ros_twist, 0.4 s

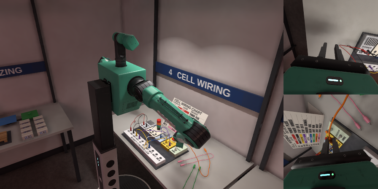R 370 -309 166, 54 39 -75, -62 -42 -66, 12. L 443 449 192, 0 0 -100, 0 -100 0, 27. Base. Camera -508 -1103 1089, 50 76 -42, 83 -55 -1

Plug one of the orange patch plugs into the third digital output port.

right_twist: {linear: {x: -0.152, y: 0.098, z: 0.011}, angular: {x: -0.81, y: -0.73, z: 0.72}}
right_gripper: {position: 0.000}
left_twist: {linear: {x: 0.000, y: 0.000, z: 0.000}, angular: {x: 0.00, y: 0.00, z: 0.00}}
left_gripper: {position: 0.027}
cmd_vel: {linear: {x: 0.000, y: 0.000}, angular: {z: 0.000}}
